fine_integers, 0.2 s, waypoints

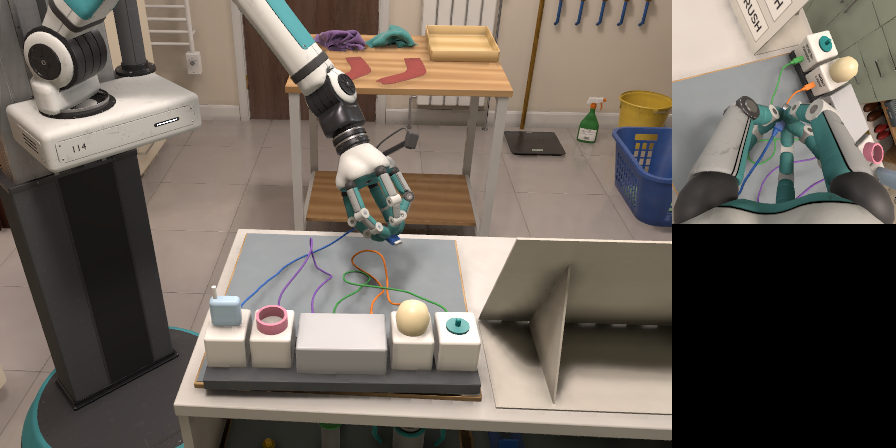R 691 246 992, 69 -9 -72, -37 -90 -23, 11, tips 0 -12 142, 9 -3 141, 5 9 142, -7 17 143, -14 -10 143. Base. Camera 1299 -414 1560, -64 56 -53, 67 75 0
69129,24603,99171,-27606,6735,-11470,1127,0,-1234,14242,924,-320,14123,512,888,14169,-662,1708,14315,-1442,-1010,14336,0,0,0

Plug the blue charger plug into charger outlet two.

70344,19962,98350,-27212,11107,-12053,0,0,-1097,14104,589,-186,13852,327,441,13861,-557,801,13892,-814,-220,13929,-8,2,2
